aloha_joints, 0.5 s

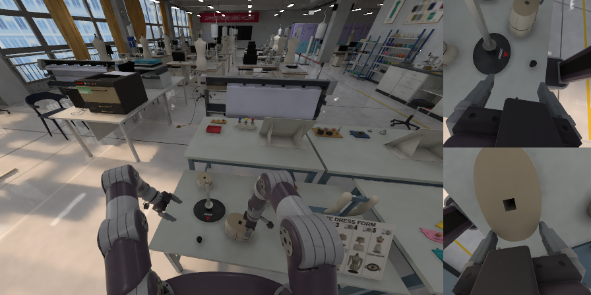R joints -7 39 49 80 0 12 -61, 411 -148 111, 0 0 -100, 92 -39 0, 90. L joints 28 70 -3 87 -140 -57 26, 455 265 186, -4 -64 -77, -100 7 0, 94. Torso joints 777. Base. Camera 30 3 966, 79 2 -62, 3 -100 0
[0.497, 1.215, -0.052, 1.524, -2.441, -1.002, 0.453, 1.00, -0.115, 0.688, 0.854, 1.391, 0.005, 0.204, -1.058, 0.96, 0.777, 0.000, 0.000, 0.000]

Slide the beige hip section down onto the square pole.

[0.498, 1.215, -0.052, 1.524, -2.442, -1.002, 0.453, 1.00, -0.104, 0.724, 0.819, 1.346, -0.003, 0.252, -1.319, 0.88, 0.777, 0.000, 0.000, 0.000]
